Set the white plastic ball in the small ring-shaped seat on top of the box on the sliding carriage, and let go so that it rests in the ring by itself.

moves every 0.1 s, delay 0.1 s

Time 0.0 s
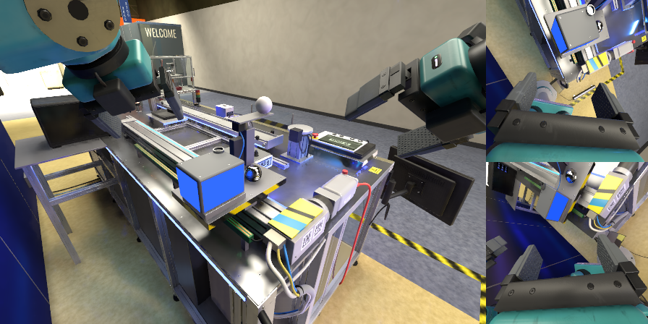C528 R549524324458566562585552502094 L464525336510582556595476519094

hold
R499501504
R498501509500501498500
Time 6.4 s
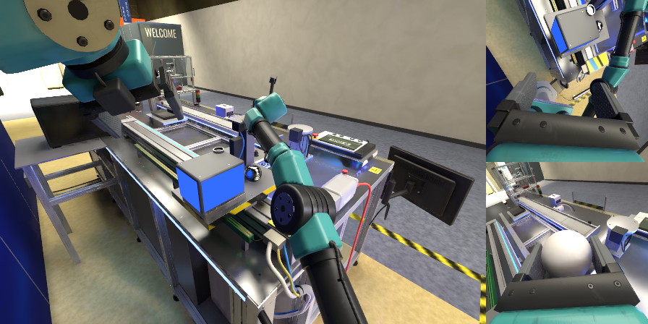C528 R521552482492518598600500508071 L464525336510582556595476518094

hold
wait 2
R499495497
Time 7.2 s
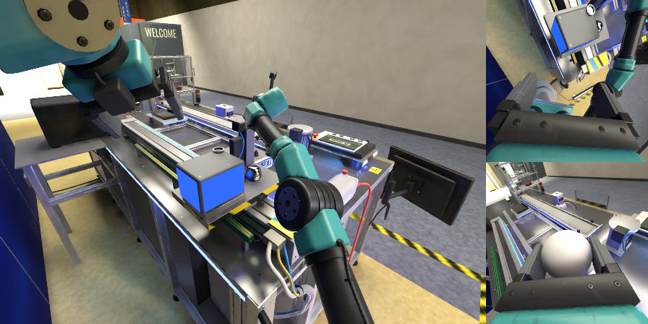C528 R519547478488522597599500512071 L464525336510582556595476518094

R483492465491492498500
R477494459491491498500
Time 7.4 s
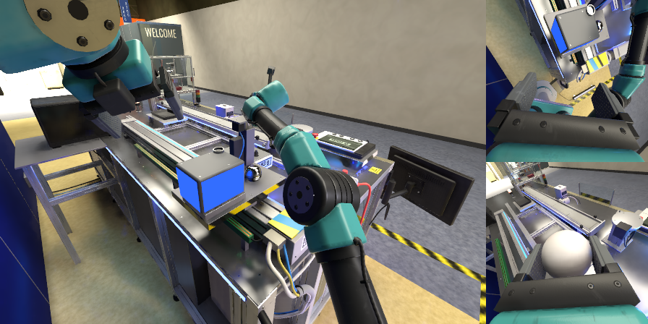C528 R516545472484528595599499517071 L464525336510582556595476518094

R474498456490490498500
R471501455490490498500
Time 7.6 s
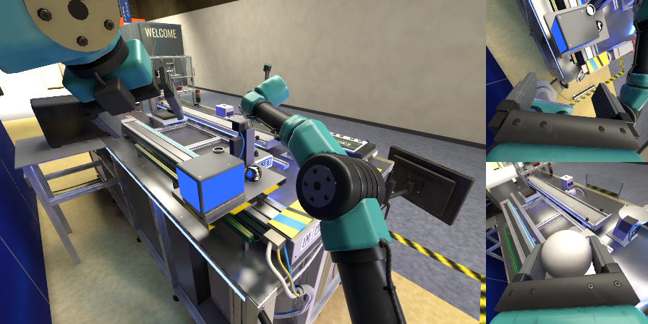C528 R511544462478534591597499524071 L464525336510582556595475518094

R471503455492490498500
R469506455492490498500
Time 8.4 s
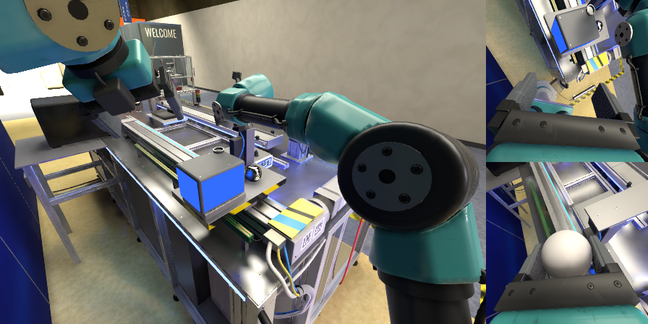C528 R486552424458555573587500550071 L464525336510582556595476518094

R482523479494495497500
R488523487495496497500
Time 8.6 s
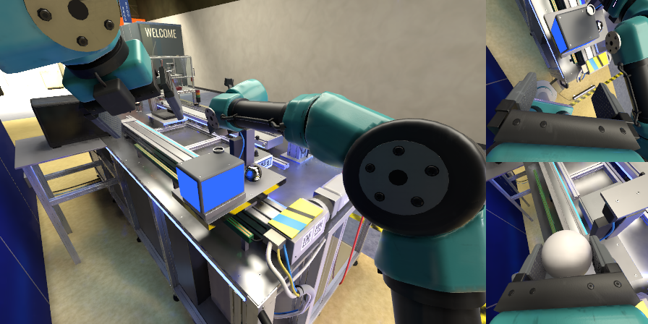C528 R481557419457559569585500553071 L464525336510582556595476518094

R493521493496498497500
R497517497497499498500
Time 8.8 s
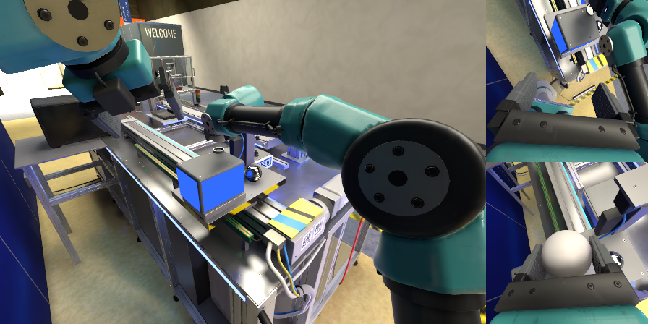C528 R479562416457562565583500555071 L464525336510582556595476518094

R499511499498499499500
R500506500
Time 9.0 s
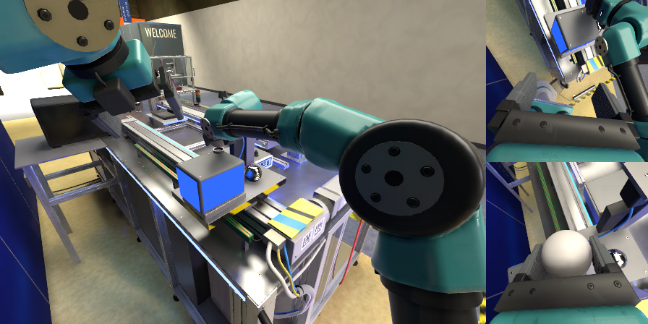C528 R479565415457564564583500556071 L464525336510582556595476518094

hold
hold
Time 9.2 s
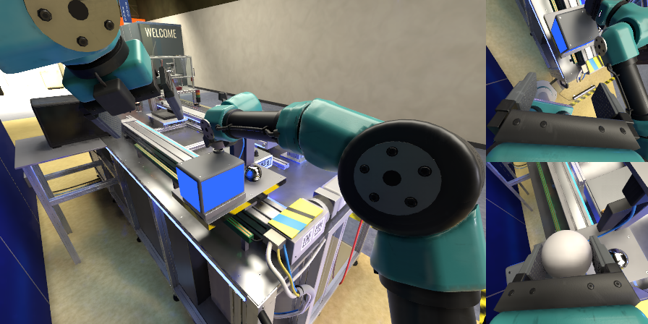C528 R479566416457564563583500556071 L464525336510582556595476518094

hold
R500500500
R500502500
R501503500
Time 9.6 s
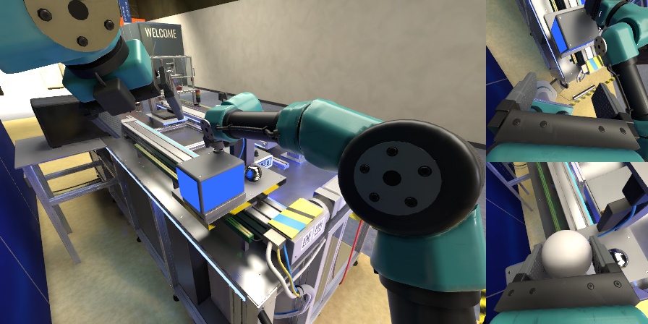C528 R479566416457564564583500556071 L464525336510582556595476518094

R501503500
R501502499
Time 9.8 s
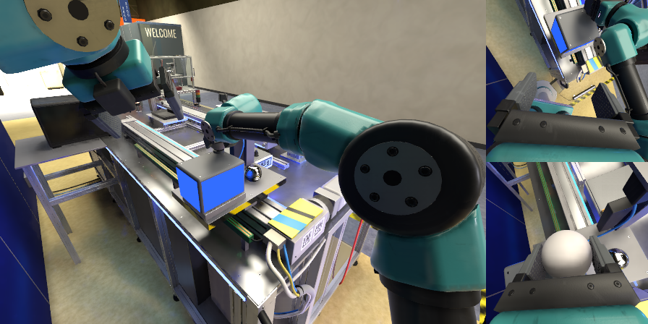C528 R479567416457564564583500556071 L464525336510582556595476518094

R500503499
R500503500
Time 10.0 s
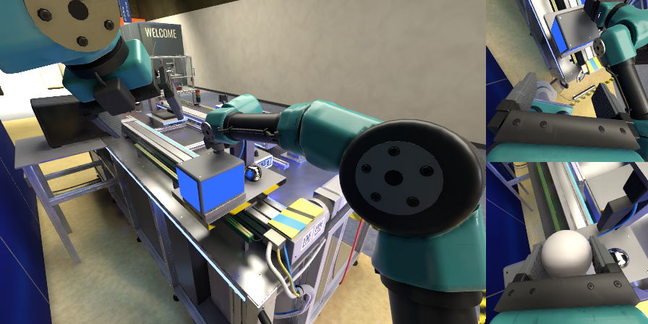C528 R479567415457564564583500556071 L464525336510582556595476518094

R500500500
hold
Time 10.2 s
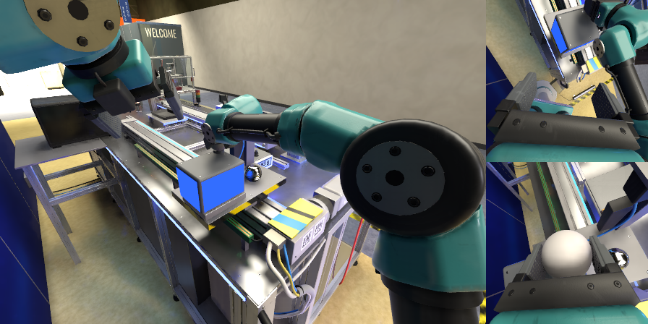C528 R479567415457564564583500556071 L464525336510582556595476518094

hold
hold
hold
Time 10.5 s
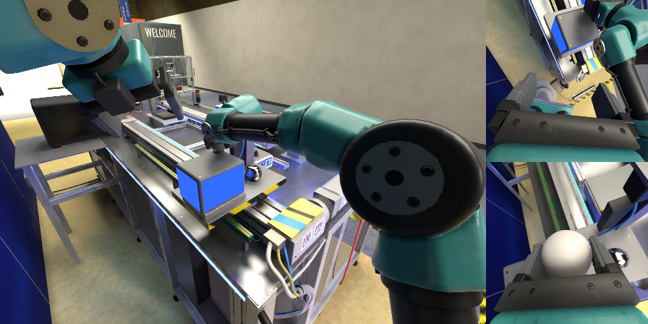C528 R479567415457564564583500556071 L464525336510582556595476518094

hold
R500500500500500500523
hold
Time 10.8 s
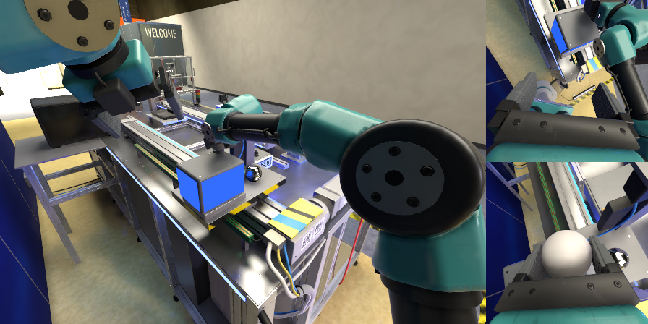C528 R479567415457564564583500556071 L464525336510582556595476518094

hold
hold
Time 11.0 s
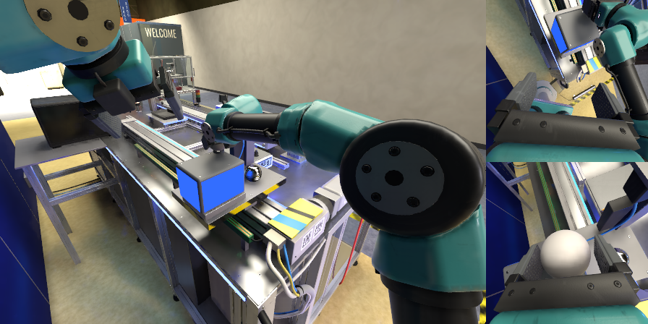C528 R479567415457564564583500556089 L464525336510582556595476518094

hold
R502496497
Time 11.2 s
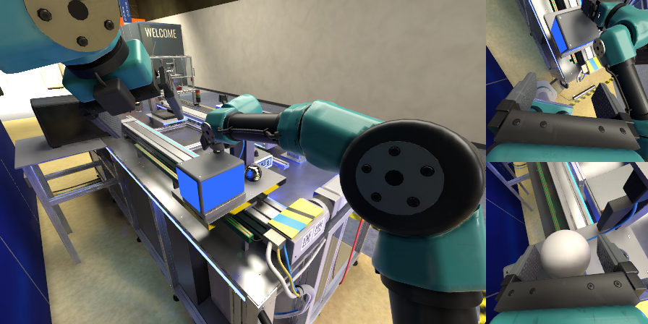C528 R479567415457564564583500556094 L464525336510582556595476519094

R505491492
R510483485501500501500
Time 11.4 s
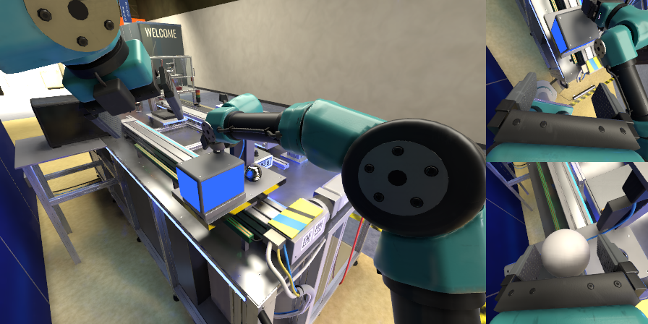C528 R480566414457564564583500556094 L464525336510582556595476518094

R514477479502499501500
R517470474503499502500
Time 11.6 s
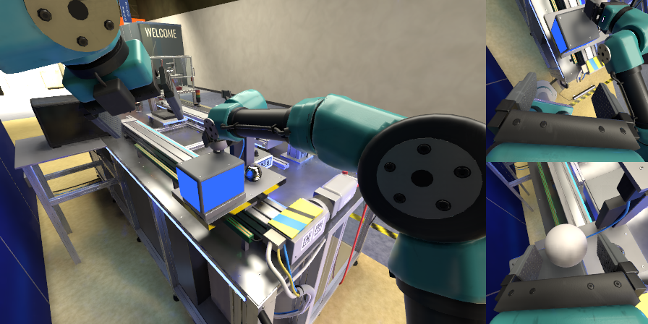C528 R482562411456563564583500556094 L464525336510582556595476518094

R517467473504499502500
R516468475504499502500
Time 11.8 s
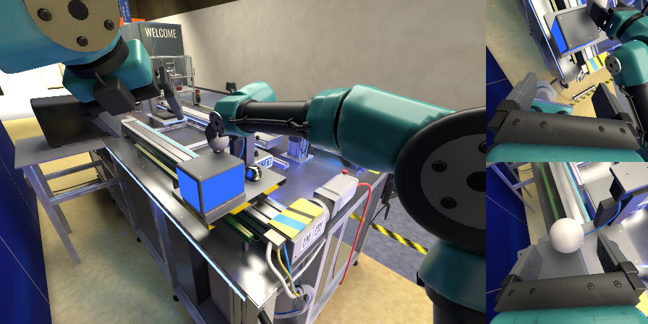C528 R486555405455561565582500557094 L464525336510582556595475518094

R512474481503500502500
R508481486502500502500
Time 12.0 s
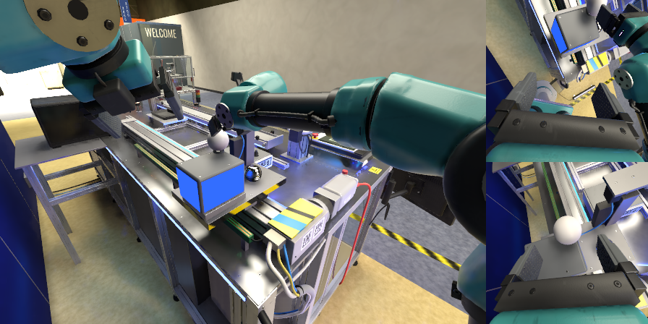C528 R489548400454558567582500557094 L464525336510582556595475518094

R505488491
R503494496
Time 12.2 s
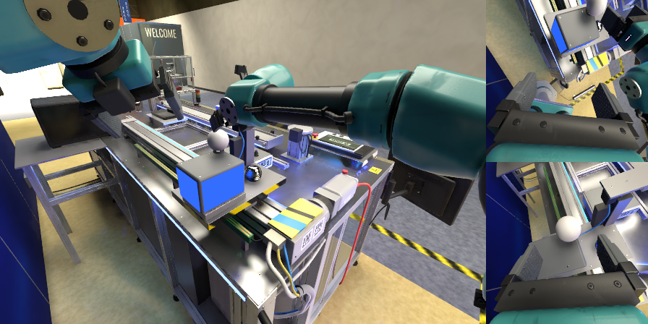C528 R491545397453556568582500557094 L464525336510582556595475518094

hold
hold
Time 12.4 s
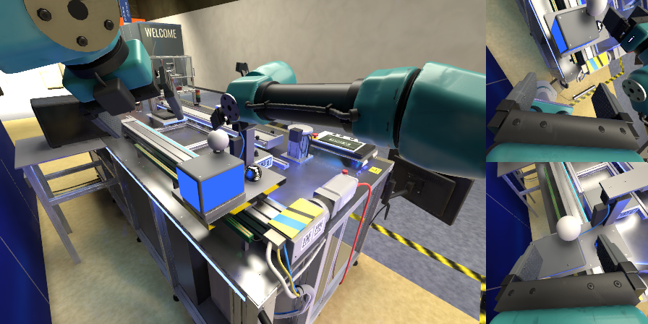C528 R492544396453557568582500557094 L464525336510582556595476518094

hold
hold
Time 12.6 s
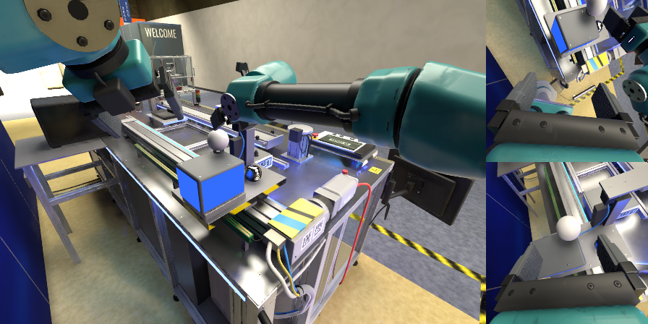C528 R492544397453557568582500557094 L464525336510582556595476518094

hold
hold
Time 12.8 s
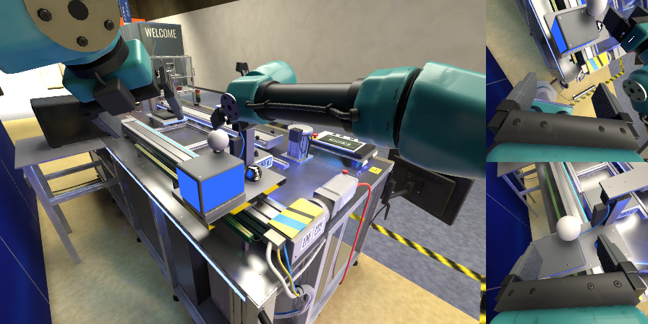C528 R492544397453557568582500557094 L464525336510582556595476518094

hold
hold
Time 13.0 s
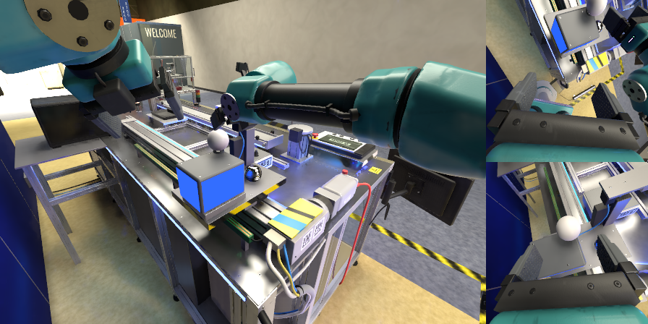C528 R492544397453557568582500557094 L464525336510582556595476518094

hold
hold
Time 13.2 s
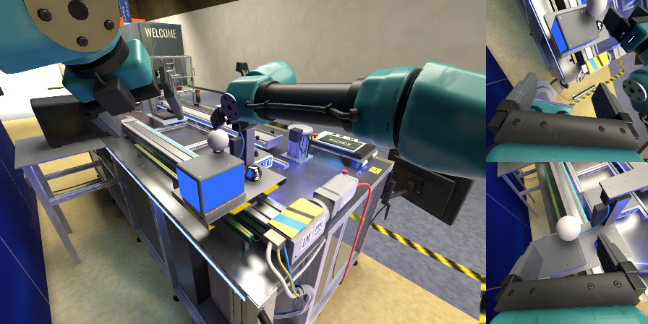C528 R492544397453557568582500557094 L464525336510582556595476518094

done
